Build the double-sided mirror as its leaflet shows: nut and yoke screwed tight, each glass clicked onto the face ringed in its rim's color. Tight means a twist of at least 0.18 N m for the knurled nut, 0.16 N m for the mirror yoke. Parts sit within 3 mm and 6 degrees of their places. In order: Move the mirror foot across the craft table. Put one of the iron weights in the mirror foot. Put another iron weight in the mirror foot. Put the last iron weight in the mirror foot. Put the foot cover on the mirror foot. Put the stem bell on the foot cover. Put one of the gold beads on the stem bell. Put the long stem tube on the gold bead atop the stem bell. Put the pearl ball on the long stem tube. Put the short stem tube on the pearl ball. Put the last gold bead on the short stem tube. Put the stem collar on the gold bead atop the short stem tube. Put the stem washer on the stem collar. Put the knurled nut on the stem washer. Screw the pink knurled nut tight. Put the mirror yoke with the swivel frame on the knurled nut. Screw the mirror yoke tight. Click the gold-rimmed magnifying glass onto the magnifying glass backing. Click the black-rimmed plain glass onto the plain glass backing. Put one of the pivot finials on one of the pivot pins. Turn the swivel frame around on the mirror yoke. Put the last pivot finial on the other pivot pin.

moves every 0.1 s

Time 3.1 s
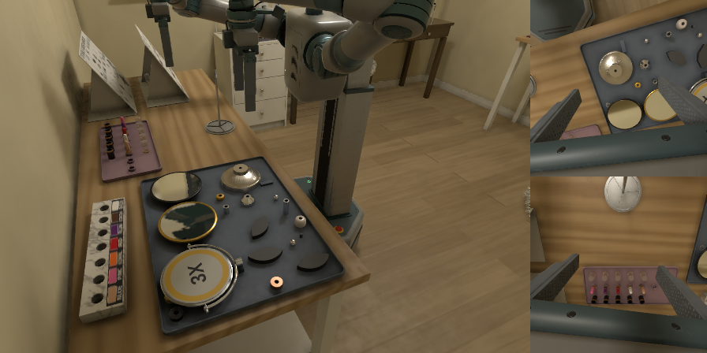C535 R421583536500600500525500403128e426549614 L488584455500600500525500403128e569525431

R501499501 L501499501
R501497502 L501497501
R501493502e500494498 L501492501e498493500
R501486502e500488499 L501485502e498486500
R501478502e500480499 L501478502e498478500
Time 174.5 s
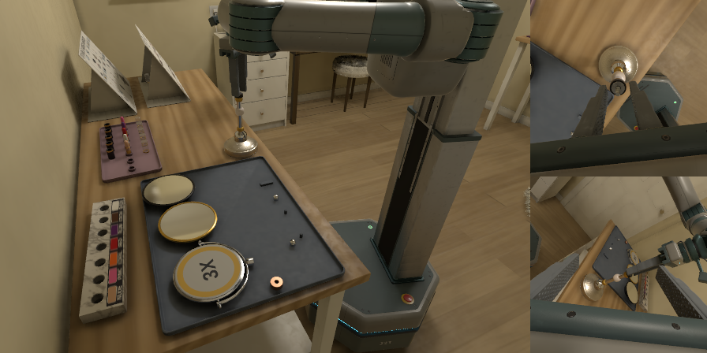C535 R499576563520533408443428461128e564540656 L481600507500600500543500590037e498532423

L525492486
L534492475
L536496463e506494463
L528504451500501500500
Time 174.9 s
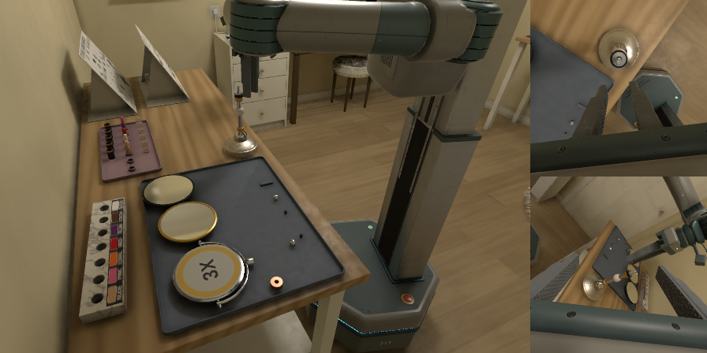C535 R499576563520533408443428461128e564541656 L491598498499600500543501590037e499531415

L518510442500502500500
L511514437500504499500
L509515434500505499504
L508515434500506499500
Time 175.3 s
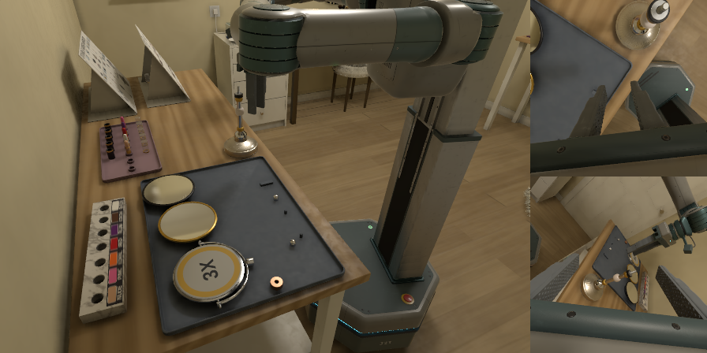C535 R499576563520533408443428461128e564541656 L495603477499600500547500588041e504533395

L508515435499506499500
L508516435499507500500
L508517435499507500500
L508517435500508500500e537507446
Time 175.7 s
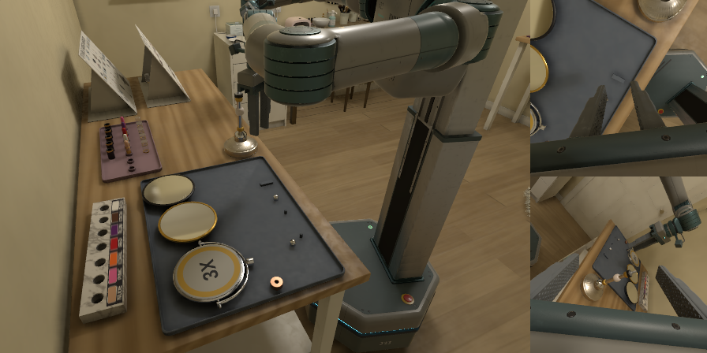C535 R499576563520533408443428461128e564541656 L498609455499600500554500584041e515537374

L508516435500508499500
L507516435500508500500
L507517434499508500500
L507517435499509500500
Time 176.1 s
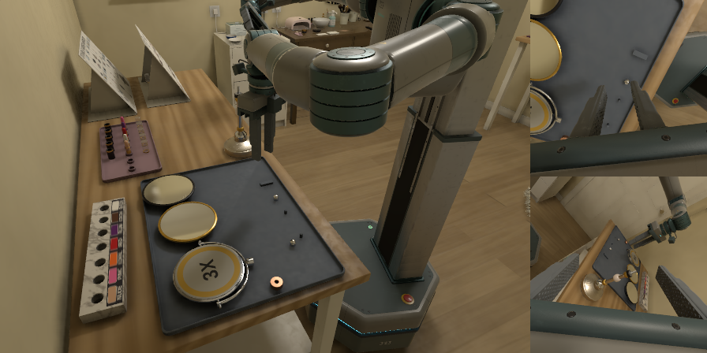C535 R499576563520533408443428461128e564541656 L500615433499600500562500578041e530540356

L507516435499509500500
L507516435500509500500
L507516435500509500500e550502466
L507516435500508500500
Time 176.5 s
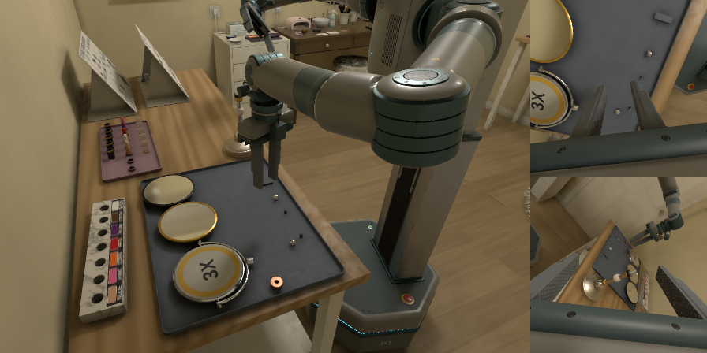C535 R499576563520533408443428461128e564541656 L502621411500600500571500571041e547542342

L507516435499508500500
L507515435499508500500
L507516435499508500500
L507516435500507500500
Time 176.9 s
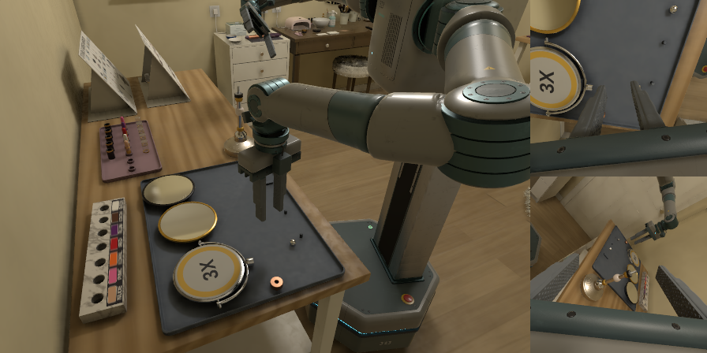C535 R499576563520533408443428461128e564540656 L504626389500600500577500564041e564543334

L507517435500507500500
L506519436500506500500e536498488
L507522440499506501500
L506528454499504501500
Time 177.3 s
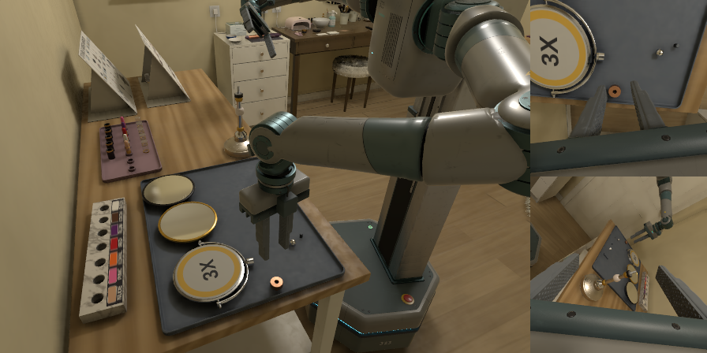C535 R499576562520534408443428461128e564540656 L506633368500600500582500558041e578543329

L504532469499503501500
L502533485
L501529494
L501519499
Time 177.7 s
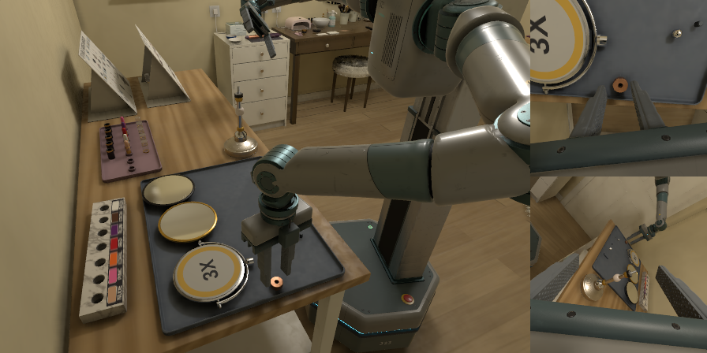C535 R499576562520534408443428461128e564540656 L507644362500600500583500556041e580546329

hold
hold
L501499500
hold
hold
